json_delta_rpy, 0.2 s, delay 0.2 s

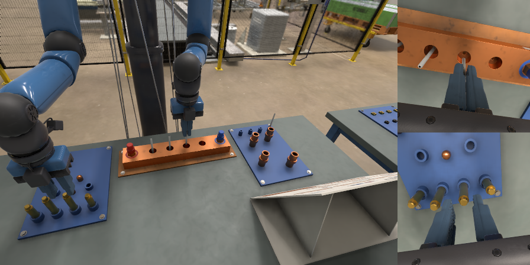R 569 -247 104, 0 0 -100, -1 100 0, 28. L 410 96 101, 0 0 -100, -1 100 0, 5. Base. Camera 912 -15 539, -72 22 -65, 25 97 5

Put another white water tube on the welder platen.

{"left": {"position": {"x": -0.1, "y": 0.1, "z": -13.4}, "grip": 0.00}}
